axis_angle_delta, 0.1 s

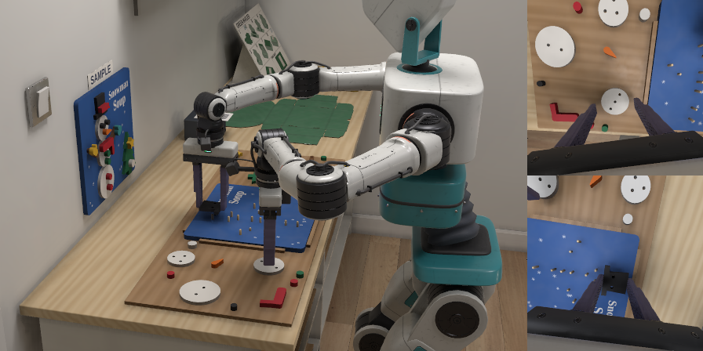R 554 21 860, 0 0 -100, 100 -4 0, 52. L 372 220 856, 0 0 -100, 16 -99 0, 83. Base. Camera 132 1714 1701, 15 -90 -40, -98 -17 1

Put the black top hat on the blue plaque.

right position: 0.0 -0.1 -0.6; rotation: -0.15 0.07 -0.99 0.1; gripper: 4.2
left position: 0.1 -0.1 -1.8; rotation: 0.00 0.00 1.00 0.5
base: 0.0 0.0 0.0
